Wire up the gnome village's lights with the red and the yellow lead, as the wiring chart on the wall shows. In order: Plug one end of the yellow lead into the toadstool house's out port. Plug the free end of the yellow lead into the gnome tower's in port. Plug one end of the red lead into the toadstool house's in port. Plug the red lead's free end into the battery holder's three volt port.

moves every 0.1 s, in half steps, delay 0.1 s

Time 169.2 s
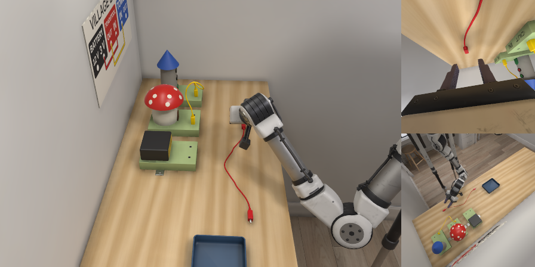C539 R538673484501568573400500501046e594685393

R501528526e502504507
R501542538500502500500
R500548540500502500500
R501548538
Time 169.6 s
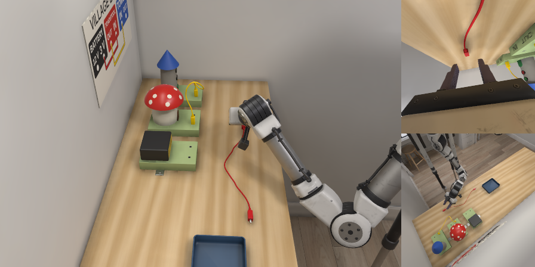C539 R539678488502569573400500502040e595686394

R500546530500502500500
R500536520
R502526511
R499514504
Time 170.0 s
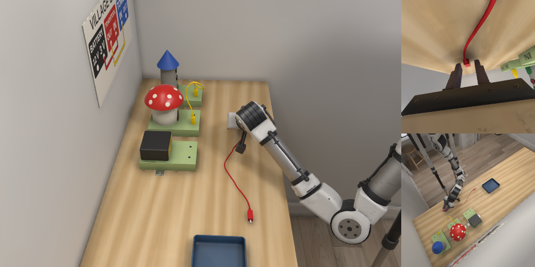C539 R539688495503568573400500504030e597688398

hold
hold
R502506501
R502502501
hold
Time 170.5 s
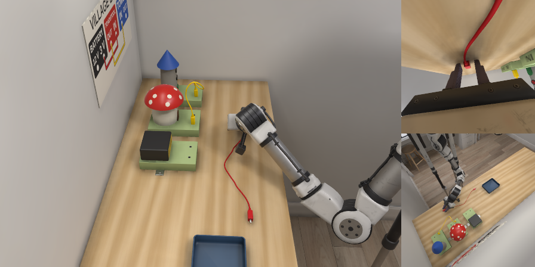C539 R539688495503568573400500504029e598688399

R502504501
R502504501500500500470
hold
hold
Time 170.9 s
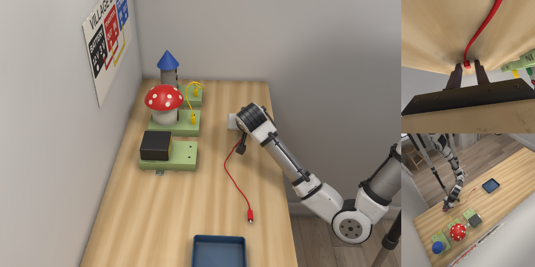C539 R539688495503568573400500504029e598689399

hold
hold
hold
R497500500499500502500
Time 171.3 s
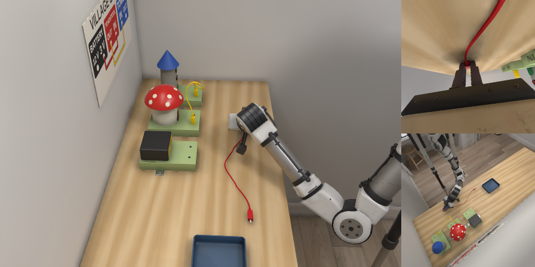C539 R540688495503568573400500504012e598689399

R496484502495504506500e474484488
R496466502489510512500
R497456500484516518500
R497458500482520521500
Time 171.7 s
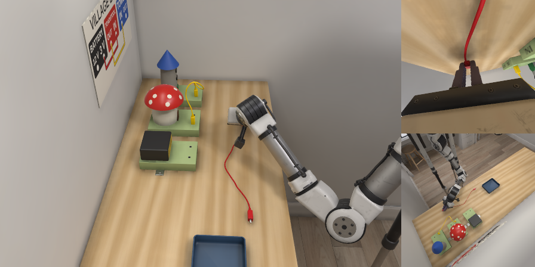C539 R539684496502572569401495509012e593686397

R497462500479524522500
R496466502479522522500
R497478500486514515500
hold
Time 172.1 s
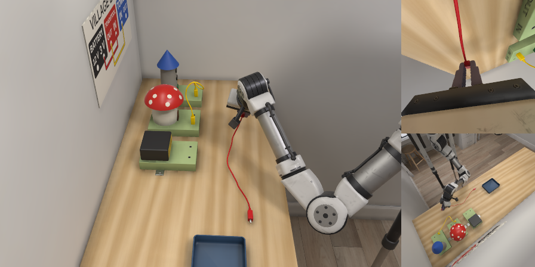C539 R538676496500582558405482526012e579676395

hold
hold
hold
R488492496491510508500
R479484492483518520500
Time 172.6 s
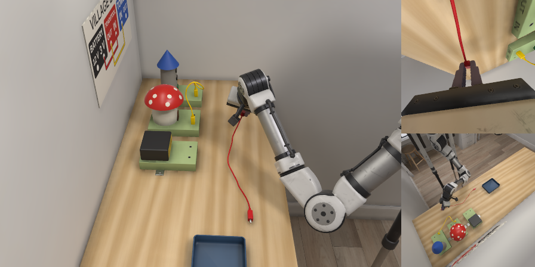C539 R538676495500582557406481527012e578674395

R473482492478522523500
R472486497476522525500e450446500
R470490500476524525500e453446502
R470492500478524526500e461450506
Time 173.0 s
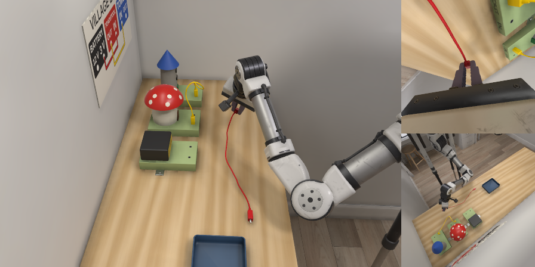C539 R532673494493590543416471546012e568665395

R470496503479524524500e466454509
R472496504478522523500
R471498506478522523500
R472498507478524526500
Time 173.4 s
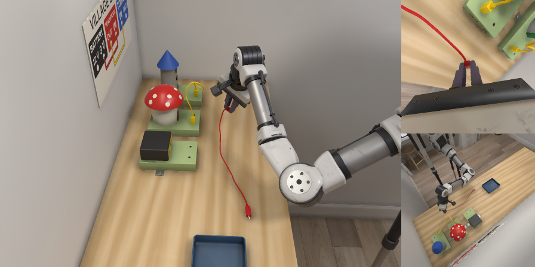C539 R526672495484594531431467564012e560655397

R472498507478524526500
R472498507476522525500
R472500507478522523500
R474502508479524524500
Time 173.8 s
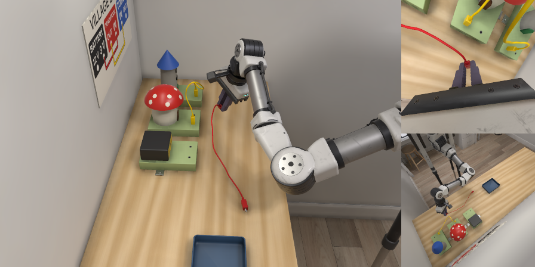C539 R520672496471594519449468580012e555647401

R474502508478524526500e483462510
R474500508476522525500
R474500508478522523500
R475502506479524524500
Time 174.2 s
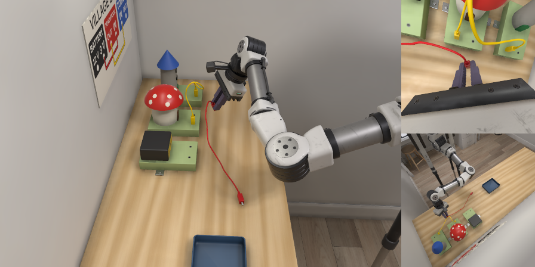C539 R514672498457590510469475592012e551639404

R475504506479524524500
R477504508476524525500
R476502509476522525500
R474502508479522524500e491472508
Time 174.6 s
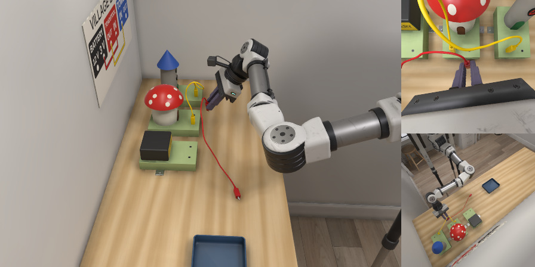C539 R509673499443582505490487599012e549634406

R468504506482520521500e492472504
R464506505484518518500
R462506504490510510500
R466504502496504505500
